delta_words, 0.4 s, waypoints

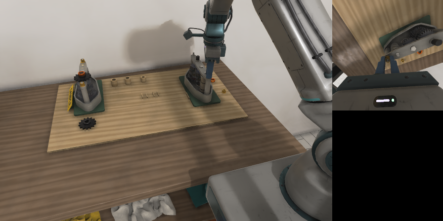R 156 470 771, 0 100 0, 9 0 100, 14. Base. Camera 613, 0 64 77, 100 1 0

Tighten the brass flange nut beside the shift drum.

R right 1 cw 4 close 13 B500500500
